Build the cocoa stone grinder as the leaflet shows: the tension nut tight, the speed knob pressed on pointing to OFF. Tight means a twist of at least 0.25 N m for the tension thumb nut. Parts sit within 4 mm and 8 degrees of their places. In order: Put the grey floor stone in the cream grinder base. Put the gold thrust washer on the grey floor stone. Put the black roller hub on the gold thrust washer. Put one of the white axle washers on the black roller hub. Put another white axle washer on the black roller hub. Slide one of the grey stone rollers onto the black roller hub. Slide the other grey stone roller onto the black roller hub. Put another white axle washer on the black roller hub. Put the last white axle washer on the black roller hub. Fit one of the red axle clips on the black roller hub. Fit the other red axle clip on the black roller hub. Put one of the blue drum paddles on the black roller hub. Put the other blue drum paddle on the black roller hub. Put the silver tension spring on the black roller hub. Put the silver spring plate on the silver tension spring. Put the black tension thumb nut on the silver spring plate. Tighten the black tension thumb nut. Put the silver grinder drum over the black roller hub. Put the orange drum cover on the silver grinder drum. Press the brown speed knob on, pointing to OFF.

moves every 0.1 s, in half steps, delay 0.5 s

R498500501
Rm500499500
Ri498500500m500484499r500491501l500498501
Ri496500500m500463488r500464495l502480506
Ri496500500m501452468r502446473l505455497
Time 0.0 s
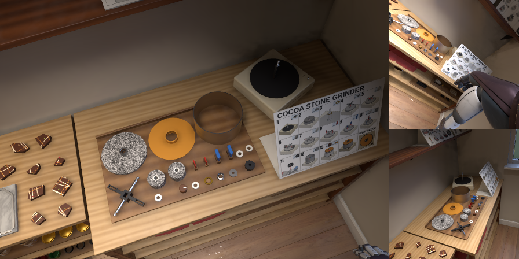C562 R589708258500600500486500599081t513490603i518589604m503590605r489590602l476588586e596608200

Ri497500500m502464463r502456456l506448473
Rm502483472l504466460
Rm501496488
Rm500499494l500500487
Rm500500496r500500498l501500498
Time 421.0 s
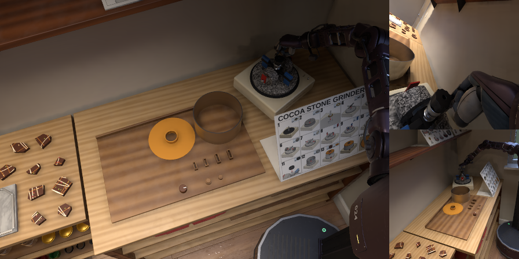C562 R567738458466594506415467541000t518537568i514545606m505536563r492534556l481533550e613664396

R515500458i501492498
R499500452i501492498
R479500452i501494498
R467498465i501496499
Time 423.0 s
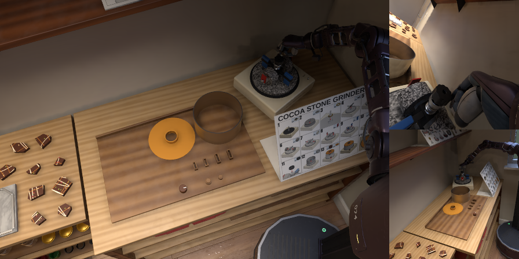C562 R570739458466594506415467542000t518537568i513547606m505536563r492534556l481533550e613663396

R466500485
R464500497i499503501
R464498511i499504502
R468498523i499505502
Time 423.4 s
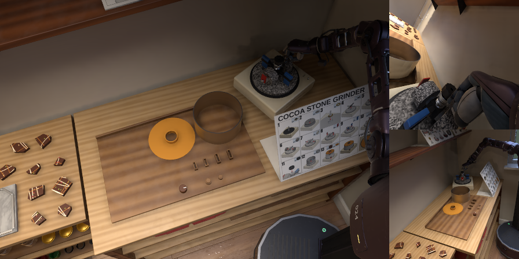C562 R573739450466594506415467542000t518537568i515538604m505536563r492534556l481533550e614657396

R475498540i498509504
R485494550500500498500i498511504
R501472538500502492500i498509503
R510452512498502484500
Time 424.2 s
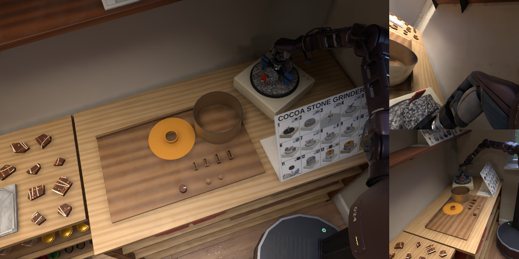C562 R562738455467594505415468541000t517537568i514541605m505536563r492534556l481533550e612661396

R508484492496500476500
Ri500499500
hold
hold
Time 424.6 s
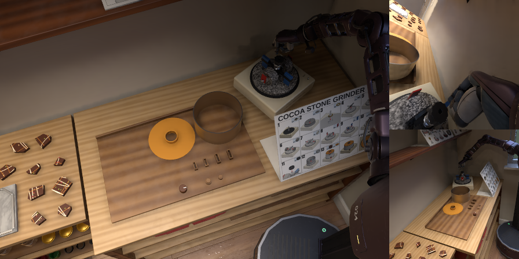C562 R565729454486599503411486543000t518537568i514541605m505536563r492534556l481533550e609649395

hold
Rt500500502i499503501
Rt499498515i499515504m500501510
Rt497484532i500530504m499512529
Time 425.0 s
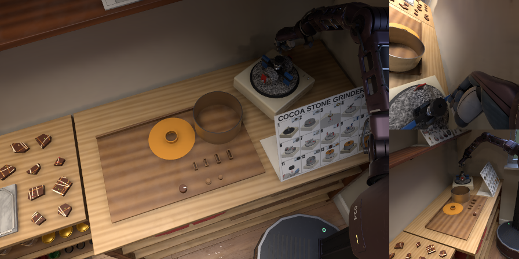C562 R567726453500600501410500543000t518537568i515541605m505536563r492534556l481533550e601642393

R500500496t496465534i504541500m499532539l501500500
Rt496456521i504535497m500549531
Rt498467507i505523496m501538515
Rt499482499m501523502
Rt500493498m501511499
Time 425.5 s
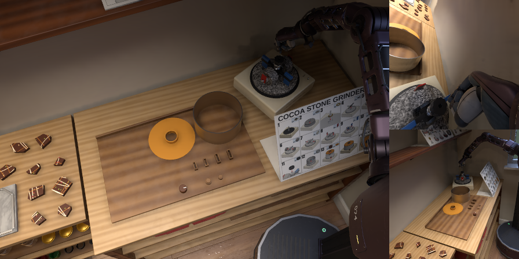C562 R567726453500600501410500543000t517537571i514544606m505536564r492534556l481533550e601642393

Rt500497499m500506500
hold
hold
hold
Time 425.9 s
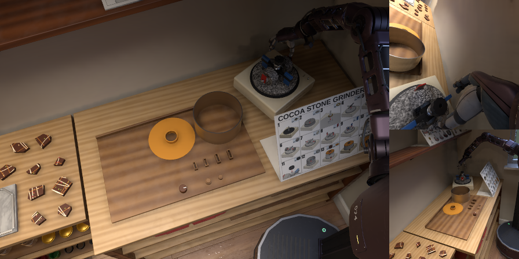C562 R567727453500600501410500543072t513496605i518584606m505579605r492534556l482533550e601642393

R500518500500490500500t500514501i500491501m500490500
R502538502500482500500t500516501i500488501m500488500
R504546502500484500500i500488500m500488500
R502538500500492500500t500505500i500497500m500495500
R500532494500496500500t500502500m500499500
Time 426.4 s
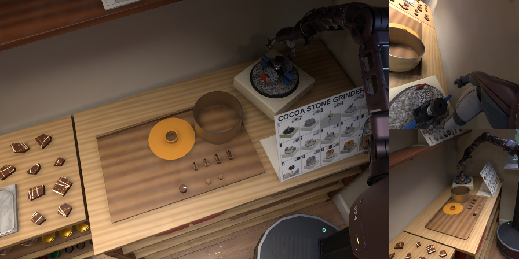C562 R567727453500600501410500543081t513489603i520589604m505589605r492534556l482533550e601642393

R500526492i500498500m500497500
R500516494
hold
hold
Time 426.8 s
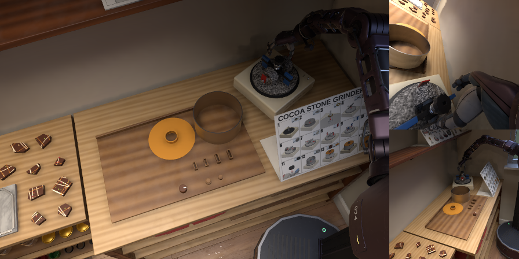C562 R568733453500600500406500535062t513504604i519577606m505578605r492534556l482533550e602649395

hold
Rt500506500i500495500m500495500
hold
Ri500495500m500495500
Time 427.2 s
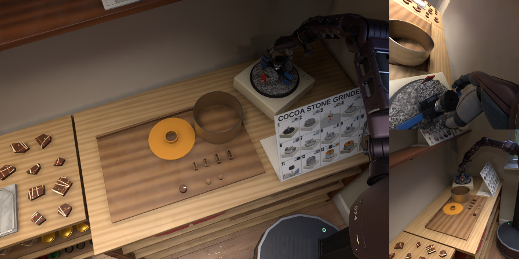C562 R568738453500600500406500533057t513505604i519575605m505575605r492534556l482533550e603654396

Rt500505500i500495500m501495500
Ri501495500m501495500
Rt500504500i501495500m500495500
Rt500504500i500495500m500495500
Rt500504500i500495500m500495500
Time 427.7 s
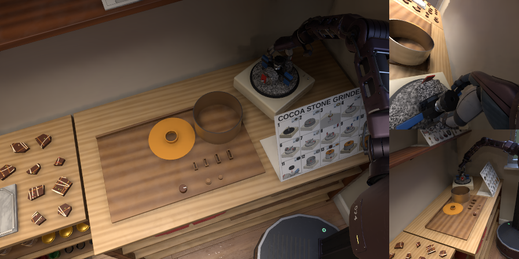C562 R568739453500600500406500533051t513508604i519572605m505572605r492534556l482533550e603654396

Rt500499500i500499500m500495500
Rt500506499i500497499m500497499r500500499
Rt501520496i499490498m499491497r500500498l500500498
Rt503533489i498484496m499486494r500500497l501500498
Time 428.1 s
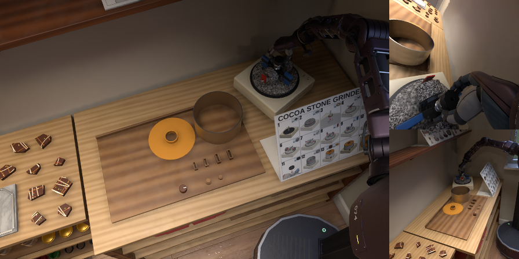C562 R568739453500600500406500533038t513514604i520565605m506565605r492534556l482533550e603654396

Rt504535487i498483495m499484493
Rt504535487i498481495m500482493r500500498l501500498
R500498498500506500500r500500498
R500498496500516500500r500500498l500500498
R498498496500526500500r500500498l500500498
R498498496500532500500
R498498496500536500500t508535486r500500498l500500498
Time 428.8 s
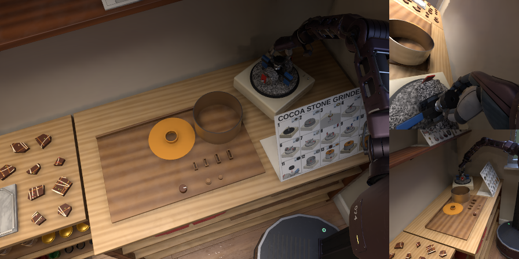C562 R568739453500600500406500533032t512517604i520562605m505561605r492534554l482533549e603654396

R500498498500536500500
R500498498500538500500
R498498496502538500500t510535486r500501498l500501499
R498498496502538498500
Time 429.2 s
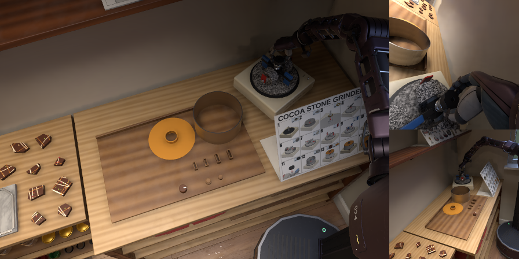C562 R567739453500600500409500542031t510517604i521561605m506561605r492533551l482533546e603652396

R498498496500536500500
R498498496500534500500
R498498496500528500500
R498498498500520500500t511535486i496482495r499501499l500501499
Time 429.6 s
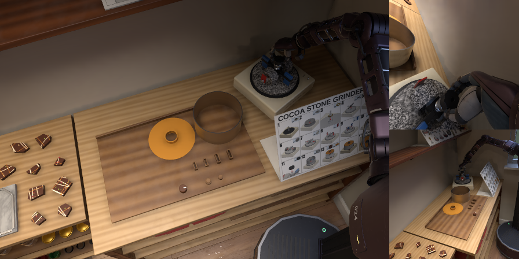C562 R568739453500600500423500564031t510517604i521561605m506561605r492533549l482533545e603648395

hold
hold
hold
R498500496500516500500
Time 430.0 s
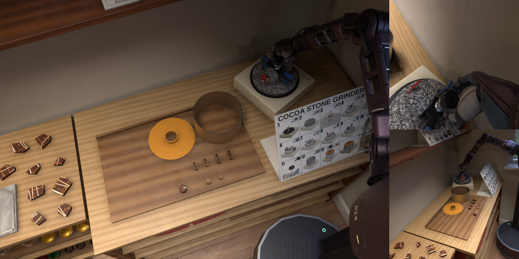C562 R568739453500600500441500581031t510517604i522561605m506561605r492534548l482534544e604646394

R498500496500530500500t511536485r500501500
R498498498500536500500
R500498498500534500500e504506502
R498498496500524500500
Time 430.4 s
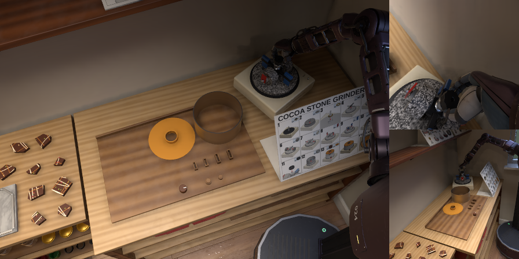C562 R568739453500600500448500586031t510517604i520561605m506561605r491535547l482535543e603645394

Rt512536485
hold
hold
R498498498502518500500
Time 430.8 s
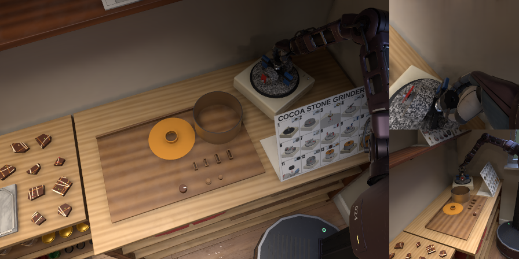C562 R568739452500600499462500593031t511517604i520561605m506561605r491536547l482535543e603645394

R498498498502534500500
R498498496500540500500t514536484
R500498496500538500500e488508502
R500498496500526500500
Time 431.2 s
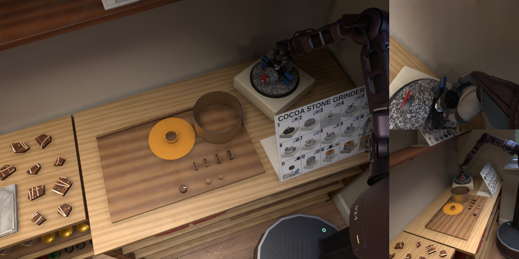C562 R568739452500600499472501596031t510517604i520561605m506561605r491536547l482535543e604646394

hold
hold
R498498498500512500500
R498498498500520500500
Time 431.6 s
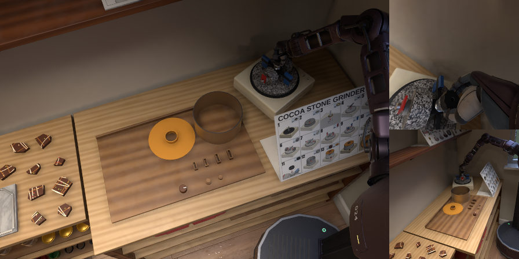C562 R568739452500600500488500599031t510517604i521561605m506561605r491536547l482535543e604647394

R498498498500526500500t515536484i497481494m498482493
R498498498500524500500
R498498498500516500500
Rt517537484
